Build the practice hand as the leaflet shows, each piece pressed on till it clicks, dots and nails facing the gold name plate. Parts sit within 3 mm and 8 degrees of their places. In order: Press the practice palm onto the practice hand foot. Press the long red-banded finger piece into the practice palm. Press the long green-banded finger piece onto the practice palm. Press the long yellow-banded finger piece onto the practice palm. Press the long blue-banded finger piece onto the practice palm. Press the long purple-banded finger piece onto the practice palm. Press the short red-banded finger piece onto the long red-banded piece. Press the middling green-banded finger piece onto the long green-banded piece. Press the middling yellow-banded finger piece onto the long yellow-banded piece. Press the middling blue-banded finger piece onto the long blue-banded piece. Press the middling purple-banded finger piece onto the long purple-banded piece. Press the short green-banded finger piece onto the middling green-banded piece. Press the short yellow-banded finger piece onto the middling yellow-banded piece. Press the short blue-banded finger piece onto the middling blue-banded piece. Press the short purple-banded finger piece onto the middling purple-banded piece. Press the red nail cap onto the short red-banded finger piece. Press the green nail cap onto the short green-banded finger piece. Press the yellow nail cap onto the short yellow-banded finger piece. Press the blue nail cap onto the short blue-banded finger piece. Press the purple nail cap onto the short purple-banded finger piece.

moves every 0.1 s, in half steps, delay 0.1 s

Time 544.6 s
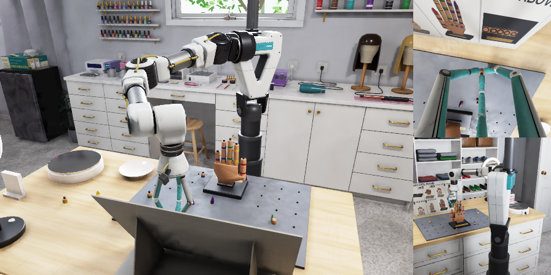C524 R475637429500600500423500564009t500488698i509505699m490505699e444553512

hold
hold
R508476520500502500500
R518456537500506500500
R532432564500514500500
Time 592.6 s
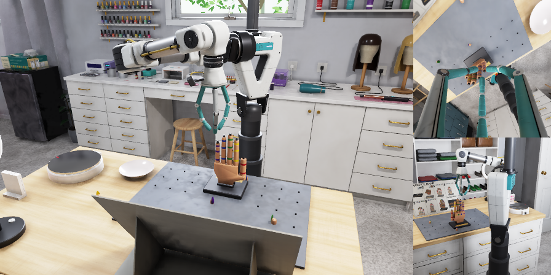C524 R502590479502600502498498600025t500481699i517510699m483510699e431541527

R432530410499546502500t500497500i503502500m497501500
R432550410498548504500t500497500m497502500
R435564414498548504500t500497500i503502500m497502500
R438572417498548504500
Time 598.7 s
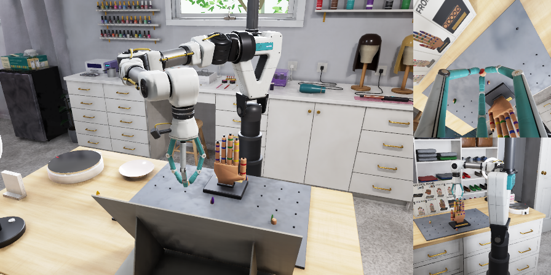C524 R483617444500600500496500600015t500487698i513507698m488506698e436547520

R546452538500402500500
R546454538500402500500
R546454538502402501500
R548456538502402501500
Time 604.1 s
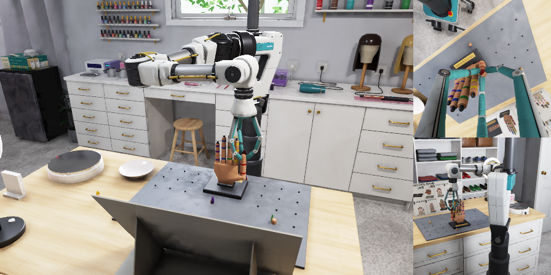C524 R528617481503600496513496401015t500488697i513507698m488507698e443550513

R502498501t500499500i501501500m499501500
Rt500499500i501501500m499501500
R503492504
R504476502
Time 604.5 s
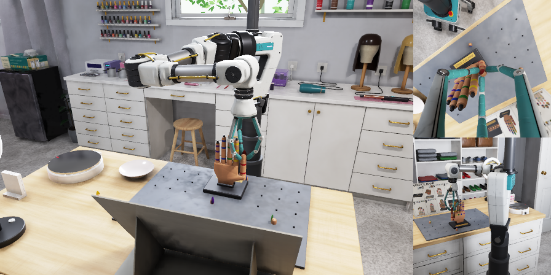C524 R528617480503600496513496401019t500485697i515508698m486507698e443551513

R504456500
R509432491500502500500i499500500
R514420476500506500500t500500499
R528440447502510501500
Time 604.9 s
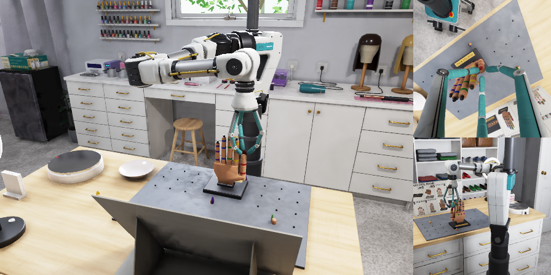C524 R529608479503600496512496401019t500485697i514509698m486507698e445549511

R540472421502514501500t500496501i503501500m496502500
R547514403504518502500t500495502i504502501m496503501
R550546395501520503500t500495502m496503501
R546570398501520503500t500497501
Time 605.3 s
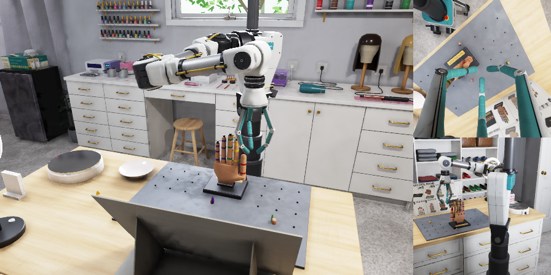C524 R536607464502600498503498400027t500480699i518510699m482510699e456551502

R547582403501520503500t500498501
R543590405501520503500i501501500
R543594410499520502500
R540596417499518502500
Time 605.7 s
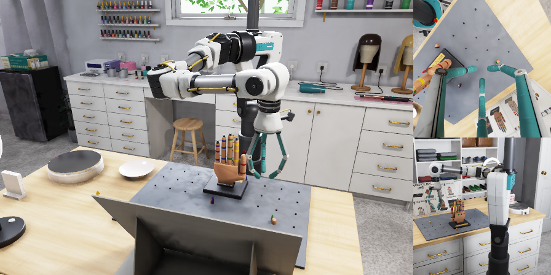C524 R543621448500600500492500400030t500478700i519511699m481511699e468557496

R534596428499516502500
R526584446
R517568464
R508546484496502498500
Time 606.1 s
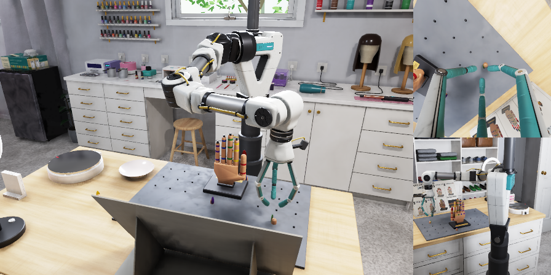C524 R548636438499600501485501401031t500478700i519511699m481511699e478562493

R504526495
hold
hold
hold
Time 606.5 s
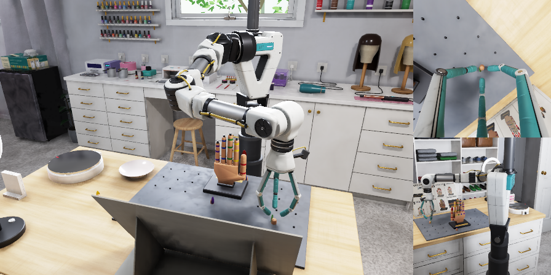C524 R548639437500600500485500401031t500478700i519511699m481511699e479564493

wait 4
R498498504
hold
hold
hold
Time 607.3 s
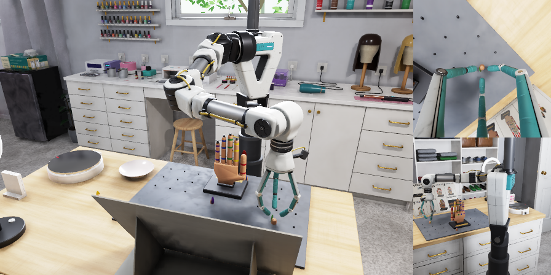C524 R548640437500600500485500401031t500478700i519511699m481511699e478564493

hold
R503510504500498500500
R502524505500494500500
R502540505
R501544503t500503500i498499500m502499500
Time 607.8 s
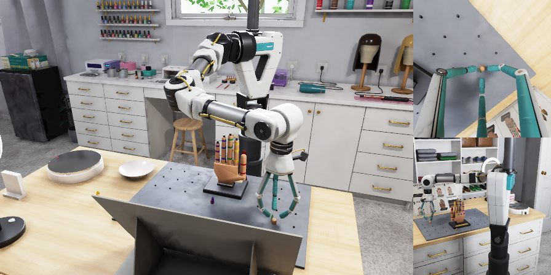C524 R548642437500600500486500401031t500478700i519511699m481511699e478565493

R501536503t500505500i494496500m503498500
R501524503t500505500i492495500m503498500
R501512503t500505500i496498500m503498500
Rt500505500i497498500m503498500
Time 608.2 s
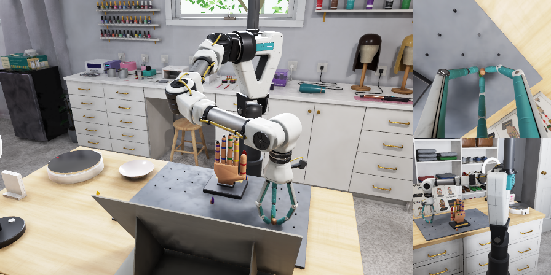C524 R548648437500600500487500401018t500484700i512507699m485509699e479567494

Rt500503500m503498500
Rt500504500i496498500m503498500
R501492503t500501500i496498500m500501500
R501486503t500503499i497498499m503498499
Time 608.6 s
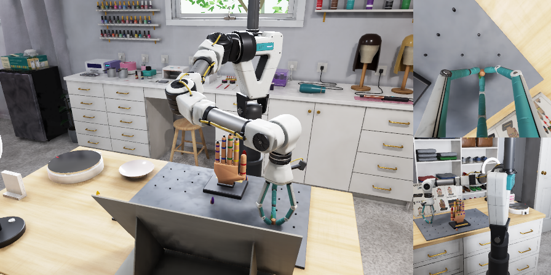C524 R548649437500600500487500401014t500488700i510506700m487508700e479567494

R501474503t500507497i493495496m509495496
R501460503t500510496i490494495m513492495
R501446503
R500442504t500508497
